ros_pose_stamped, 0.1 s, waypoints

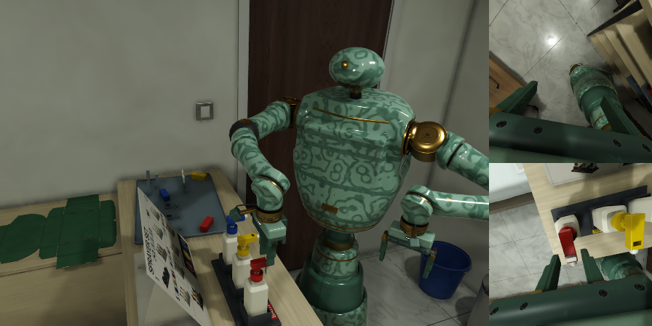R 552 -8 1070, 0 0 -100, -58 -81 0, 36. L 270 282 991, 0 0 -100, 0 -100 0, 110. Base. Camera 1215 376 1694, -74 -52 -42, -58 82 1
right_pose: {position: {x: 0.5518, y: -0.0081, z: 1.0697}, orientation: {x: 0.952, y: -0.306, z: -0.001, w: 0.000}}
right_gripper: {position: 0.0359}
left_pose: {position: {x: 0.2696, y: 0.2824, z: 0.9912}, orientation: {x: 1.000, y: 0.000, z: 0.000, w: 0.000}}
left_gripper: {position: 0.1100}
base: {forward: 0.0000, left: 0.0000, turn_left: 0.000}

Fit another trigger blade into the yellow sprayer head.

right_pose: {position: {x: 0.5518, y: -0.0120, z: 1.0872}, orientation: {x: 0.952, y: -0.306, z: -0.001, w: -0.001}}
right_gripper: {position: 0.0399}
left_pose: {position: {x: 0.2697, y: 0.2819, z: 0.9920}, orientation: {x: 1.000, y: 0.000, z: 0.000, w: 0.000}}
base: {forward: 0.0000, left: 0.0001, turn_left: -0.001}
